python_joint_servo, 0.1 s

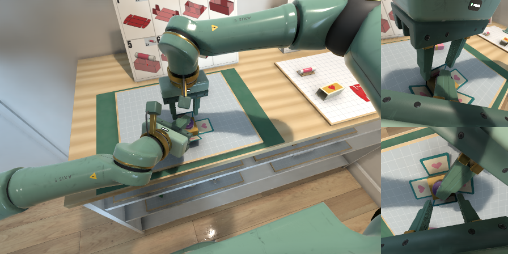R joints 100 30 -100 102 -121 97 -135, 479 -110 63, 1 0 -100, 4 100 0, 51. L joints 65 21 -90 116 15 -63 -96, 455 -104 58, 62 -67 -40, -73 -68 0, 0. Torso joints 289. Base. Camera 155 -22 464, 55 -18 -82, -31 -95 0
right.servo_j([1.748, 0.521, -1.738, 1.784, -2.113, 1.689, -2.354])
right.gripper.move(0.051)
left.servo_j([1.126, 0.362, -1.579, 2.031, 0.259, -1.093, -1.682])
left.gripper.move(0.000)
torso.move(0.289)
base.move(0.000, 0.000, 0.000)

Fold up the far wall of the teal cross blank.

right.servo_j([1.746, 0.521, -1.739, 1.784, -2.114, 1.687, -2.352])
right.gripper.move(0.063)
left.servo_j([1.127, 0.360, -1.579, 2.028, 0.264, -1.094, -1.683])
